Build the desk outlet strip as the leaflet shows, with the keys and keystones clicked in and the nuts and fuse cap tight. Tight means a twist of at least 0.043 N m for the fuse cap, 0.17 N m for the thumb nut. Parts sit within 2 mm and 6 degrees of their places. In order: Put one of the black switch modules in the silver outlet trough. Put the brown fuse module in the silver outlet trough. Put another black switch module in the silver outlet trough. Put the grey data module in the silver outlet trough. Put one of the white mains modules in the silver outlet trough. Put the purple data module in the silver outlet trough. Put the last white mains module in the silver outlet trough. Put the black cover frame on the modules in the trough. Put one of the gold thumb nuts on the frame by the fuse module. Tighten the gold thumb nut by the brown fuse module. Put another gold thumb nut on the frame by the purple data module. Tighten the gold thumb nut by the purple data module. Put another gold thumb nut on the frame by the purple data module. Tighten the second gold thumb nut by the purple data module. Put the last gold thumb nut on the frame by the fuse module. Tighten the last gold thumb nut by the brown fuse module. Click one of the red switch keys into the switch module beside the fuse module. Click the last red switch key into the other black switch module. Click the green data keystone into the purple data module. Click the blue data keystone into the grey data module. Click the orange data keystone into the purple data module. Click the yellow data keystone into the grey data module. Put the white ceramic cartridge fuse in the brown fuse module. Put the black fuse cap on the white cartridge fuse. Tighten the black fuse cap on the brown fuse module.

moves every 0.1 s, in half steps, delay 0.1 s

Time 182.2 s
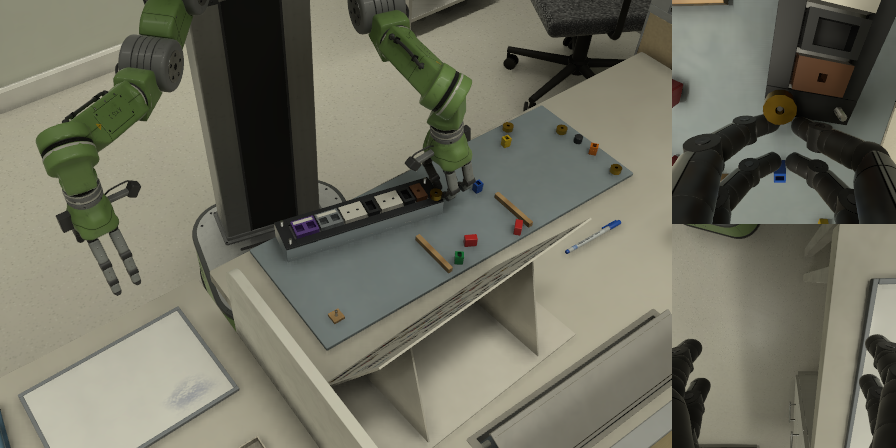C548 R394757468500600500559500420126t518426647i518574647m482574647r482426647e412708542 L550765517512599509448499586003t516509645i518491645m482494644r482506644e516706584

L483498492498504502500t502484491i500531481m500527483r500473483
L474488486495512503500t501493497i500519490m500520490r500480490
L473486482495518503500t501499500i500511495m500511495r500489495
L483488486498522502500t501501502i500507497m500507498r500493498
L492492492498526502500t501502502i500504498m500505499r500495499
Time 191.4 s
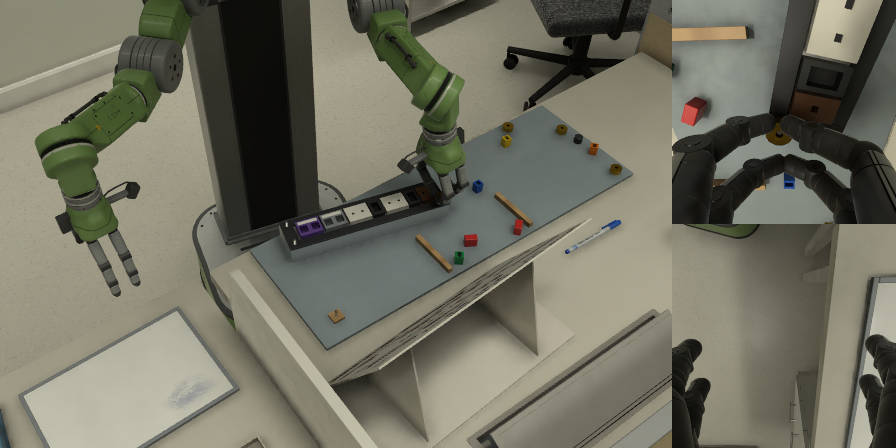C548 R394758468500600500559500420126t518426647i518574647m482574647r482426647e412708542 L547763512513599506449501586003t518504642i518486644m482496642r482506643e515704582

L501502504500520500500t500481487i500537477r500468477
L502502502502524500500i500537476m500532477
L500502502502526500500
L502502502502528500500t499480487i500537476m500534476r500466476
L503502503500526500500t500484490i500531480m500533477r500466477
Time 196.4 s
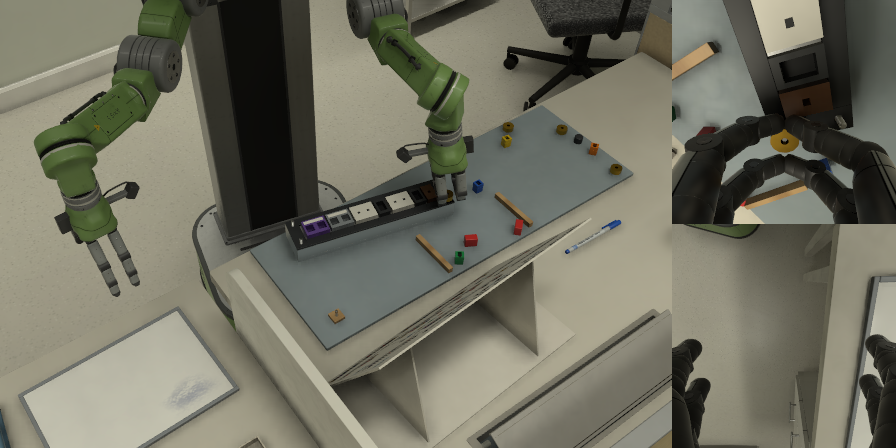C548 R394757468500600500559500420126t518426647i518574647m482574647r482426647e412708542 L550764512513599502492500600000t518508643i518493644m482496642r482506643e516708583

L500488502t501488494i499520489m500516491r500483491
L502482500t501489495i500518491m500515493r500485493
L502476500t501490495i500516491m500513493r500486493
L502470500t501490495i500517491m500514493r500486493
L502472502t501495498i500510495m500507497r500492497
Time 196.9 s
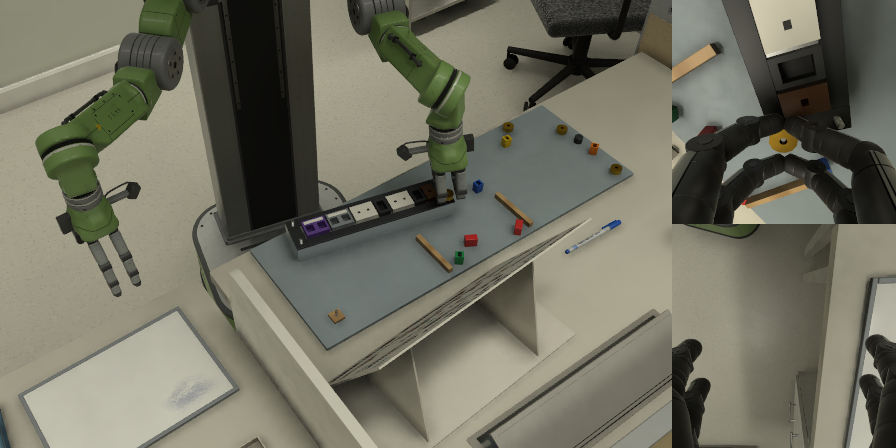C548 R394758468500600500560500420126t518426647i518574647m482574647r482426647e412707542 L549763512513599501492500600000t518507644i518492645m482495643r482506643e516706584

L504476501t501506501i500497499m500494501r500505501
L504482501t501513502i500488501m500484503r500514503
Lt500513502i500485503m500484503r500515503
hold
hold
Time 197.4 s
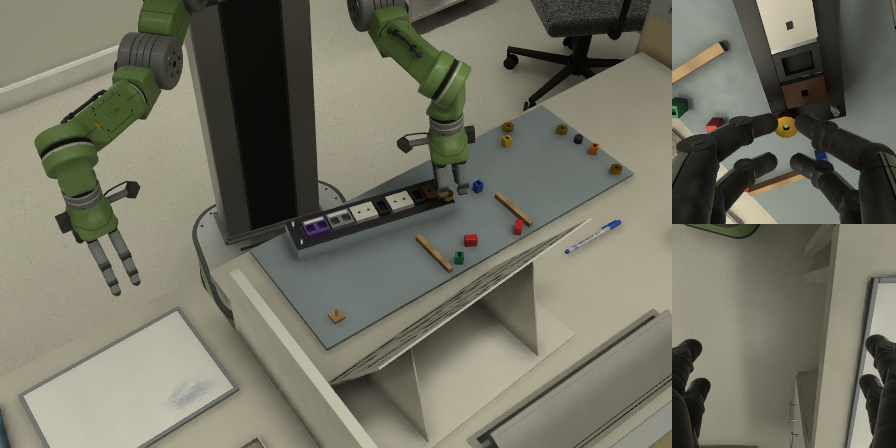C548 R394757468500600500560500420126t518426647i518574647m482574647r482426647e412707542 L550759512513599500492501600018t519518646i518484645m482484645r482516646e516705584

Li500498500
hold
Re500490500 L503498503500502500500e500490500
L513502505500508498500
L523508505500512498500
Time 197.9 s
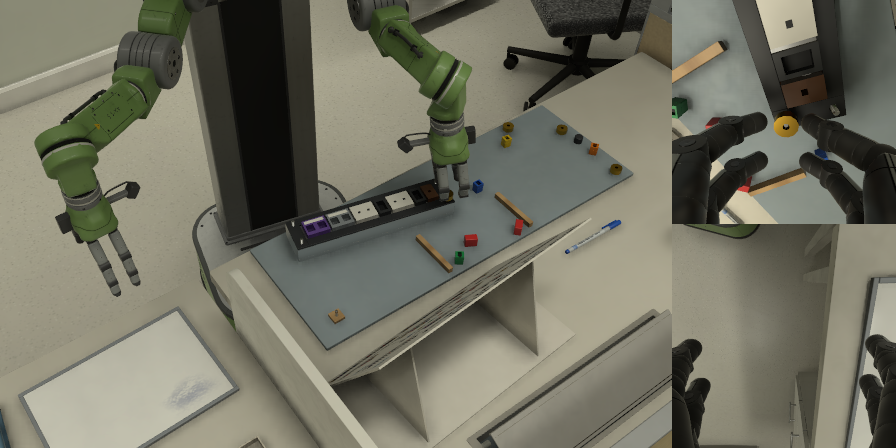C548 R394757468500600500559500420126t518426647i518574647m482574647r482426647e412706542 L550759512513599501493500600027t518521646i518479646m482479646r482522647e516704584

L520516504500510498500
L510518502
L502518502
L500514502t500499500i500502500m500502500r500498500
L500508502t500497499i500505499m500505499r500494499
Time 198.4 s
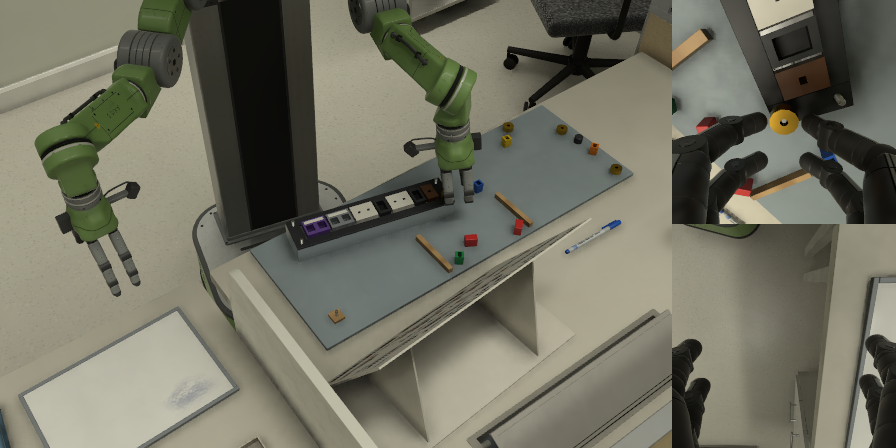C548 R394757468500600500559500420126t518426647i518574647m482574647r482426647e412706542 L553763512514599500499500600027t518521646i518479646m482479646r482522647e516705584

L500506502t500499500i500502500m500501500r500498500
Lt500496499i500506498m500506498r500494498
L500500502t500500501i500499501m500499501r500502501
hold
Lt500502501i500498501m500497501r500503501
Lt500498500i500502500m500502500r500497500
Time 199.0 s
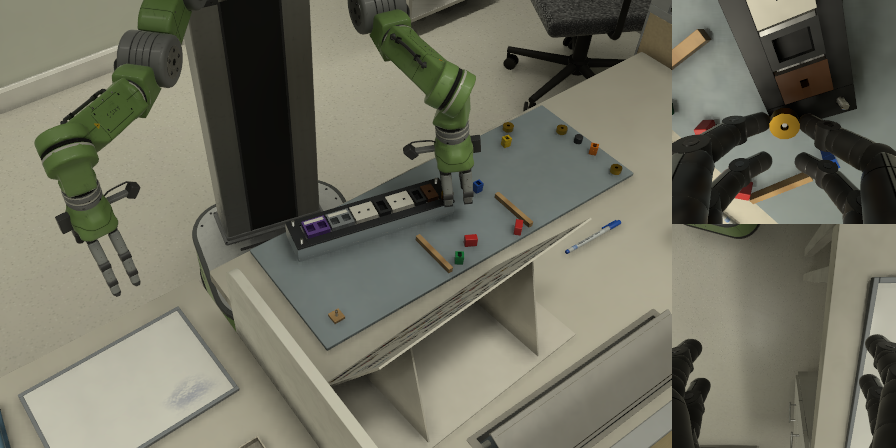C548 R394757468500600500559500420126t518426647i518574647m482574647r482426647e412706542 L553764512514599500498500600023t518519647i518480647m482481647r482519647e516706584

Lt500495500i500506500m500505500r500494500
L500498502498502500500
L500498500498508500500t500499500i500501500m500505500r500495500
L500500500500514500500t500497499i500504498m500501499r500498499
L500500500500518500500t500487494i500519492m500515493r500485493
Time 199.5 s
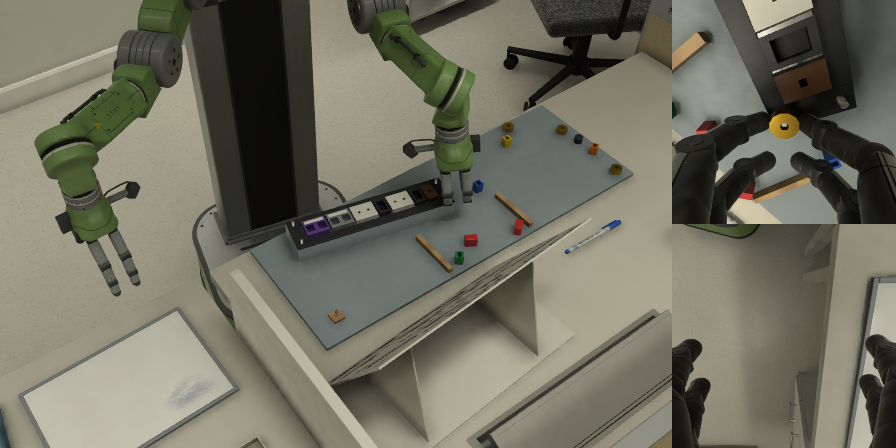C548 R394757468500600500559500420126t518426647i518574647m482574647r482426647e412706542 L553764512514599499504500600020t518518647i518482647m482487646r482513647e516706584

L500500500500520500500t500477489i500533483m500527485r500472484
L498500498500520500500t500471484i500541475m500534478r500466477
L498498498500518500500t500472485m500527482r500472482
L498498500500512500500m500527483
Li500540476r500473483
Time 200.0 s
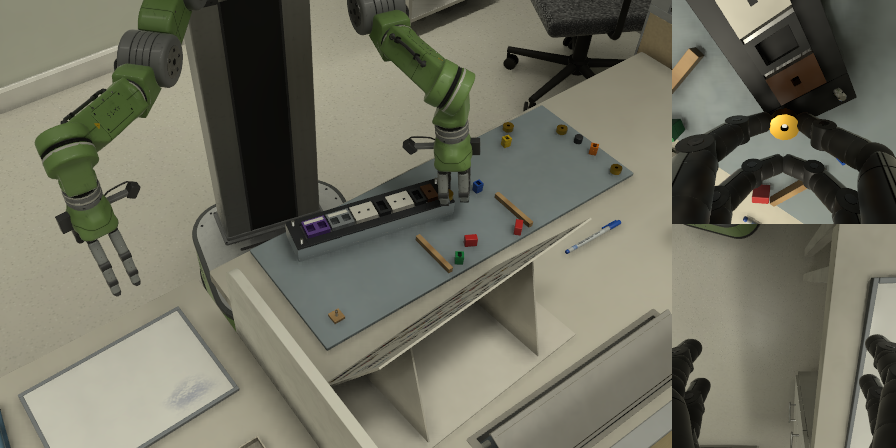C548 R394757468500600500560500420126t518426647i518574647m482574647r482426647e412706542 L553764511514599497518500598016t519516646i518484647m482495642r482504642e516707585

hold
hold
L502498500498508500500
L500498500498516500500
L500498500500520500500
L502498498500520500500
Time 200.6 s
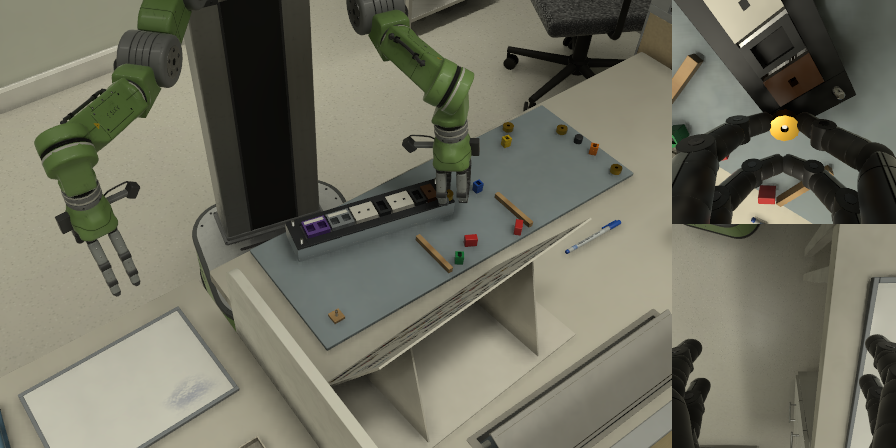C548 R394757468500600500559500420126t518426647i518574647m482574647r482426647e412706542 L552764511514599496526501597015t519515646i518485646m482495642r482504643e516708586

L504498499500520500500
L504498499500518500500i501537477r500473482
L504498499500512500500
hold
Lt498473486i501538477
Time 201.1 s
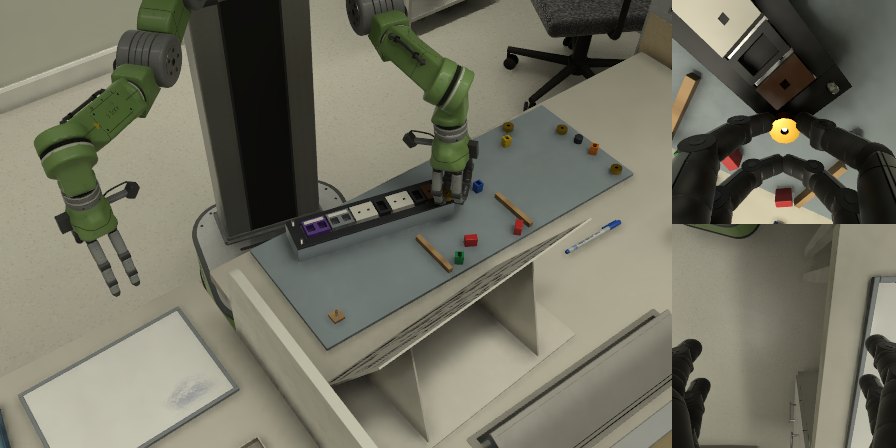C548 R394757468500600500559500420126t518426647i518574647m482574647r482426647e412706542 L552764511513599494539500592014t520515646i518485646m482495642r482504643e516708586

Li501537477
L502500502500500500500i502537477
Li502537477
Li502537477
Li502537477
Lt499477489i502533482m500523486r500477486
L504498499t500490496i501515494m500510495r500490495
L506498499t500501500i500500501m500500501r500500501
L506498499t500501500i500499500m500499500r500501500
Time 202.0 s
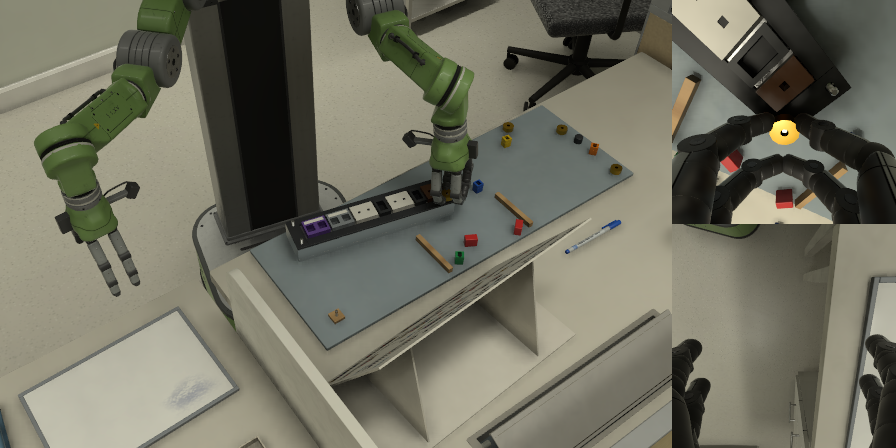C548 R394757468500600500560500420126t518426647i518574647m482574647r482426647e412706542 L552764511512599495539500592015t519516646i518485646m482494643r482505643e516708585

L506498501498498500500t500501500i500499500m500499500r500501500
L505498503498478498500t499501499i500498499m500499499r500502499
L505500507498452500500t499501499i500498499m500498499
L502500511500436500500
L502498511500434500500r500501500
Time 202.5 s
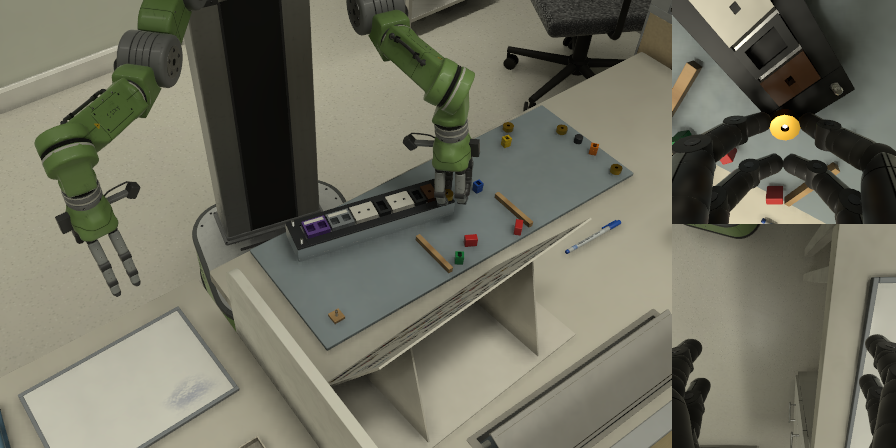C548 R394757468500600500560500420126t518426647i518574647m482574647r482426647e412706542 L553764511514599496518501598022t518519646i518481646m482492643r482508643e516707585

L500498508500454500500
L499500506500480500500t500499500
Lm500496501r500506501
Lm500495502
Lt500501501i500500501m500494504r500505504
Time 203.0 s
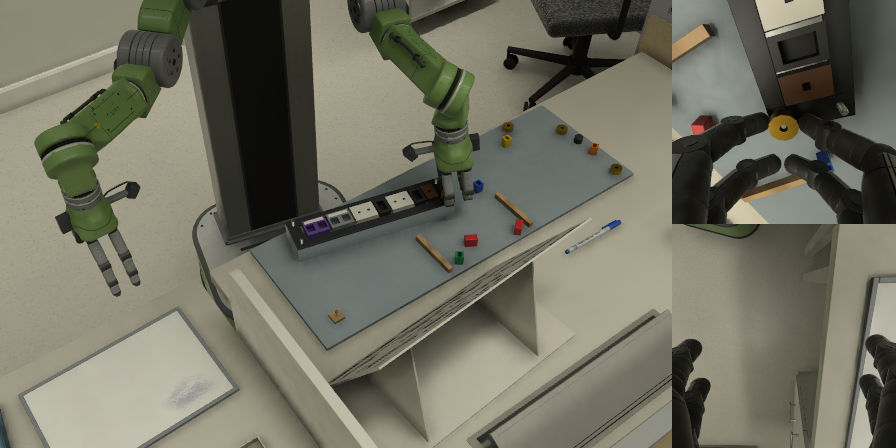C548 R394757468500600500559500420126t518426647i518574647m482574647r482426647e412706542 L553764513514599501491501600022t518518646i518481646m482490643r482509643e516705584

Lt500497501i500504501m500498504r500501503
Lm500500502
L502498500500508500500t500495500i500505500m500504501r500497500
L502500498500516500500t500496498i500507497m500505498r500494498
L503500497500520500500t500484492i500525488m500522489r500477489
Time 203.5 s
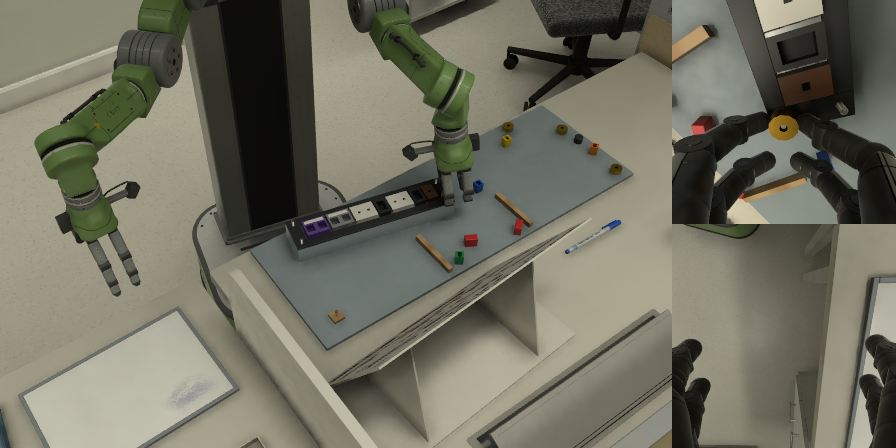C548 R394757468500600500559500420126t518426647i518574647m482574647r482426647e412706542 L553764512514599500495500600019t518517647i518482648m482487647r482513647e516706584

L502500498500520500500t500472485i500540476m500535477r500464477
L500498498500522500500t500468481i500544470m500536473r500464473
L500498498500522500500t499468481i500544471m500534475
L500498498500516500500r500467475
hold
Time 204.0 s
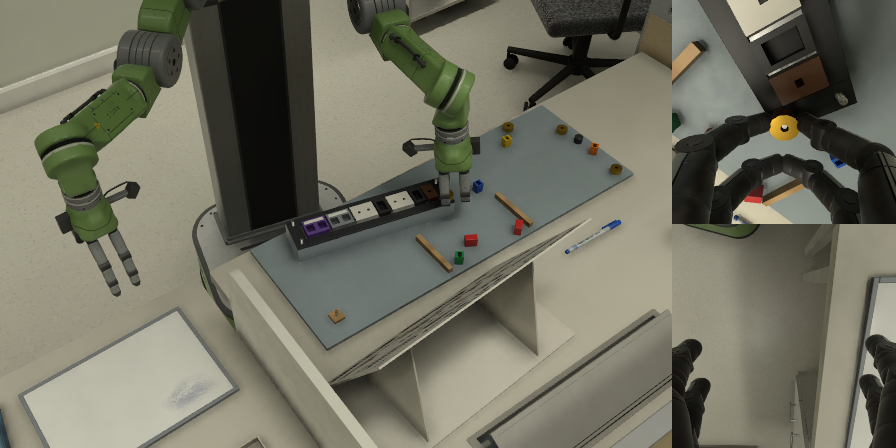C548 R394757468500600500559500420126t518426647i518574647m482574647r482426647e412706542 L553764512514599498512500599016t519515646i518484646m482495643r482504643e516706584

hold
hold
L508496500t500473485i500537477m500530480r500471479
Lt500488495i500517493m500514493r500487493
Lt500501500i500500501m500500501r500500501
L508496502498496500500i500499500m500499500r500501500
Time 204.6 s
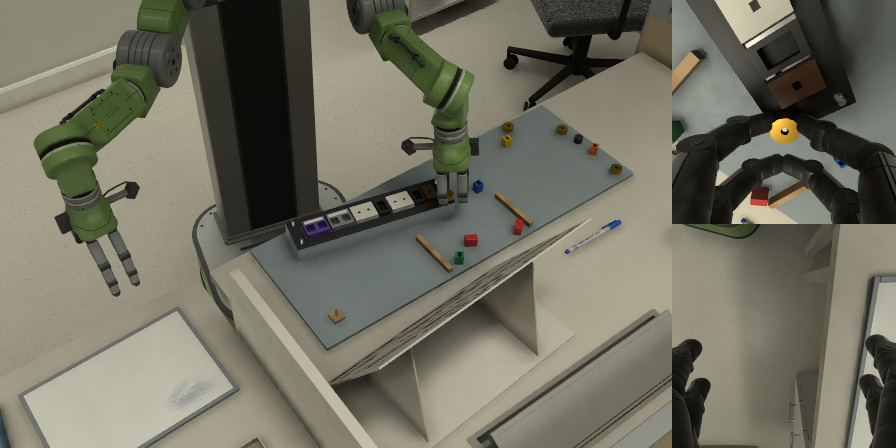C548 R394758468500600500559500420126t518426647i518574647m482574647r482426647e412706542 L552764511514599498515500599016t518516646i518485646m482494643r482505643e516707584

L507496504498484500500t500501500i500499500m500499500r500501500
L505498505500474500500t500501499i500499499m500499499r500501499
L503500507500470500500i500499499m500499499r500501499
L501500506500470500500
L499498506500480500500
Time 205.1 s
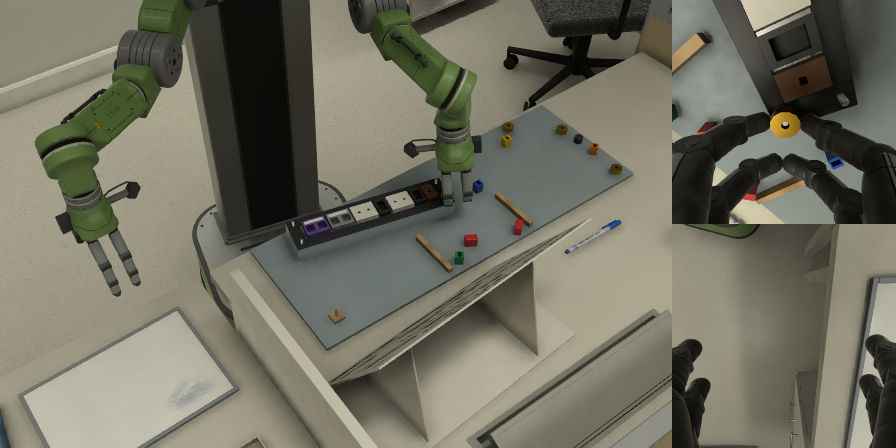C548 R394757468500600500560500420126t518426647i518574647m482574647r482426647e412706542 L554764512514599500498501600022t519519646i518481646m482492643r482507643e516705584

hold
L500498502t500499500i500501500m500498501r500502501
Lt500498500m500496501r500504501
Lm500496501
hold
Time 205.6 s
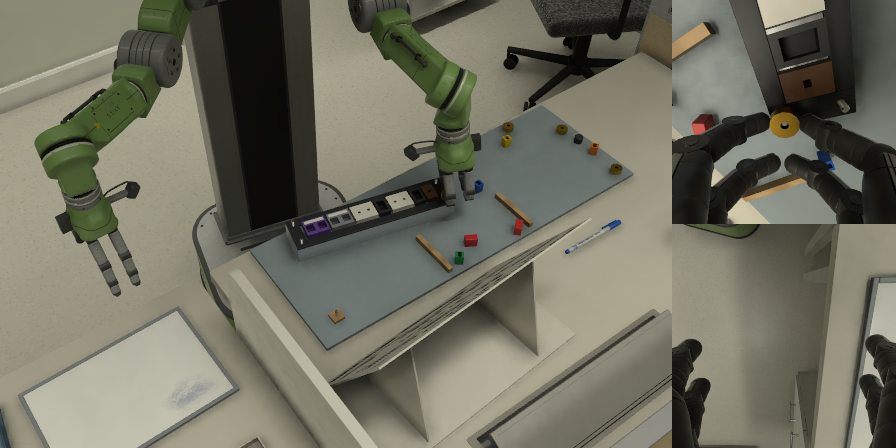C548 R394757468500600500559500420126t518426647i518574647m482574647r482426647e412706542 L553764512514599501492500600021t519518646i518481646m482488644r482510644e516705584

L500500502500498500500t500503501i500501501m500497503r500503503
Li500504501m500499503r500501503
Lm500500502r500500502
Lt500501500i500501499r500501500
Lt500487495i500518492m500516492r500484492
L502500502t500475489i500534481m500532481r500469481
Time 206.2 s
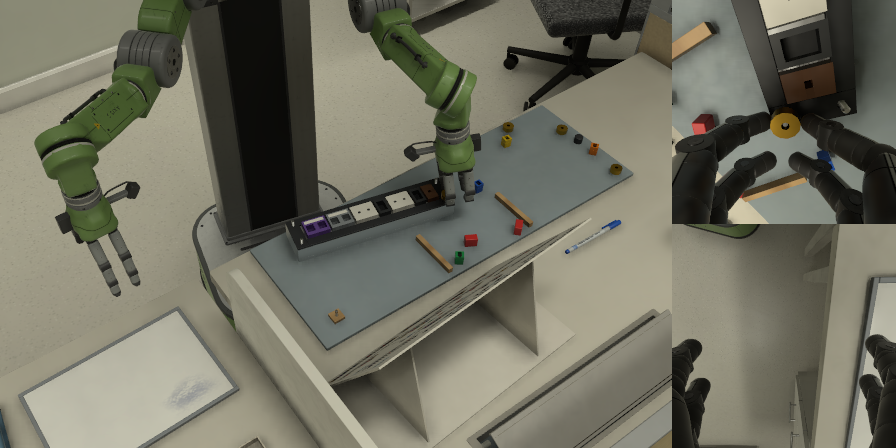C548 R394757468500600500559500420126t518426647i518574647m482574647r482426647e412706542 L553764512514599501491500600022t519521646i518483647m482487646r482512646e516705584

Lt500469483i500543470m500539471r500460471
Lt500471484i500542471m500533476r500467475
L500498502500502500500t500470484i500543471m500533476r500466476
L500498500500510500500t500471484r500467476
L500498500500518500500
